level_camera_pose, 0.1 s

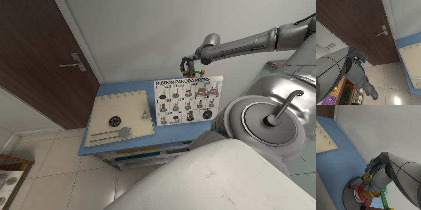R 196 421 649, 1 100 -1, -54 1 84, 34, tips 14 25 134, 26 75 136, 7 75 135, -11 43 71. L -560 177 176, 0 100 0, 57 0 -82, 104, tips 9 10 133, 25 -112 135, 7 -113 135, -11 -113 131. Base. Head -35 50. Camera 641, 0 77 64, 100 0 0
R549605412501600499446501584034t500500500i500500500m500500500r500500500 L360544294500600500557500418104t500500500i500500500m500500500r500500500 B500500500 E500500

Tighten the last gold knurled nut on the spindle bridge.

R549605413501600499425501566034t500501500i500499500r500500499
